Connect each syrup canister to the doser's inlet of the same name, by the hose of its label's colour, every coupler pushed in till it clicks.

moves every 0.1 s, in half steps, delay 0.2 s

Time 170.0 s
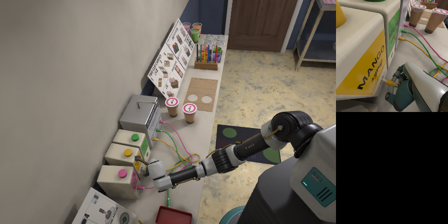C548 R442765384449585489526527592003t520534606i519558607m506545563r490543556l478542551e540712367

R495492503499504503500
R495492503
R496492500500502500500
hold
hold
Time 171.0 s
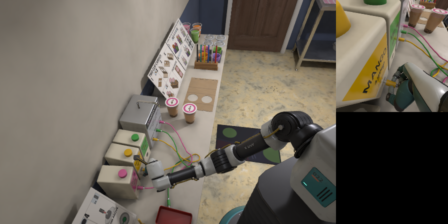C548 R441764384448585491529528592003t518534606i518558607m506545563r490543556l478542551e539711366

R487492500500504504500t502519488i504481488
R482492501502504504500
R480492502502504504500
R479492500501504506500
R478492501
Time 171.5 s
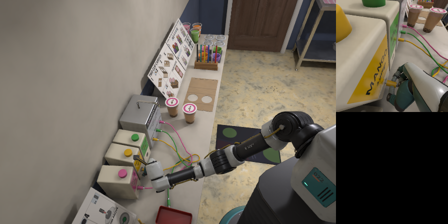C548 R440764385446584494532527591002t516534605i518558607m506545563r490543556l478542551e537710364

R478492501
R482492501501500502500
R482492501
hold
R482492501499500503500
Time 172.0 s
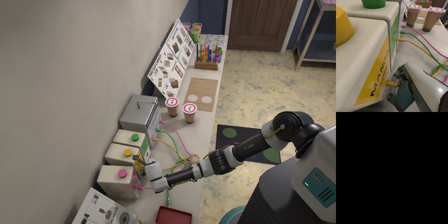C548 R439764385444583495533527590002t515535605i518558607m506545563r490543556l478542551e536709364

hold
hold
R487492498
R492492498t505518490i504481489
Rt504512494i502487493m500500503r500499502l500499501
Rt503501499i500499498m500499506r500499503l501498505
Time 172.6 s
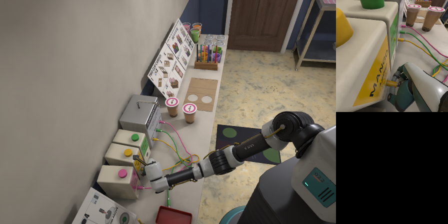C548 R439764385444582495533528590002t515535605i518558607m506545563r490543556l478542551e536710364

Rt502494502i499508500m500499511r500498508l501497506
Rt502492502i496509499r500499506l501498507
Rt502491502i498508500r500499505
Rt501495500i498504500r500500504
Rt500499499i499500500m500500503r500500505l500500502
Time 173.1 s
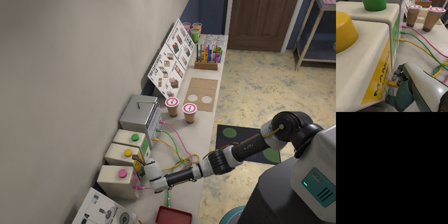C548 R438763385443582495533528590013t517527607i518567607m506543572r490540563l479539558e536710364

Rm500500504r500500506
R497498499
R498494501m500501504
R503490501
R507486501
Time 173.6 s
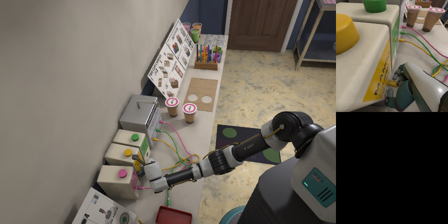C548 R437762385443582495533528590014t517526606i517568607m506543574r490540569l478539560e536710364

R519476497503494501500r500500499
R529468496503488501500m500500499r500500498
R539470493503480501500m500500498
R540474490505472502500r500500497l501500499
R533486485507466501500r500500498
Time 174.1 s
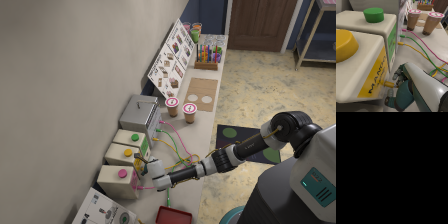C548 R443757384444582492525527593015t517526606i517568607m506544575r490540568l478539560e544714369

R523494479507464501500
R520498478507464501500
R519498476506464503500
R518498479506462503500t500503499i500497499m500500499r500500499l500500499
R518498479507462501500t500501500i500500501m500499500r500500499l500500501
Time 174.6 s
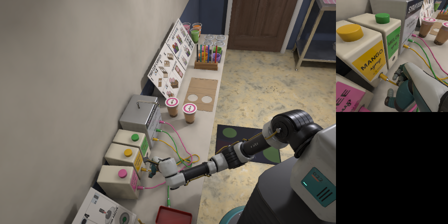C548 R449755379448583479493520598015t517526606i517568607m506544574r490540566l479539559e556719376

R518498479507462501500r500501500l500500501
R517500477505464502500i500500501r500500501l500500501
R517500477506464503500
R519500476508462502500
R518498479507462501500
